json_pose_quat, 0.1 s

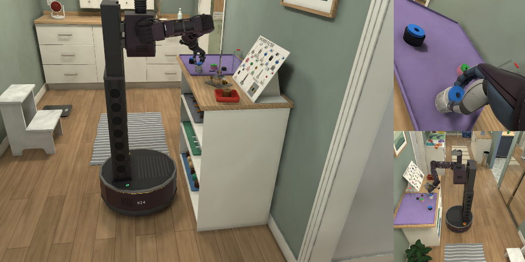R 419 159 923, 4 0 -100, 89 46 4, 32, tips 12 17 105, 20 60 105, 6 64 105, -9 36 47, -18 35 43. Base. Camera -34 -1785 1463, 21 86 -46, 98 -21 5
{"arm": {"position": [0.419, 0.159, 0.923], "rotation": [0.017, 0.521, 0.854, 0.010], "gripper": 0.032, "thumb": [0.012, 0.017, 0.105], "index": [0.020, 0.060, 0.105], "middle": [0.006, 0.064, 0.105], "ring": [-0.009, 0.036, 0.047], "little": [-0.018, 0.035, 0.043]}, "base": [0.000, 0.000, 0.000]}

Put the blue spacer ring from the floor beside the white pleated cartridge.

{"arm": {"position": [0.419, 0.159, 0.917], "rotation": [0.019, 0.519, 0.855, 0.010], "gripper": 0.017, "thumb": [0.012, 0.020, 0.104], "index": [0.019, 0.059, 0.105], "middle": [0.006, 0.061, 0.104], "ring": [-0.009, 0.036, 0.046], "little": [-0.018, 0.034, 0.044]}}
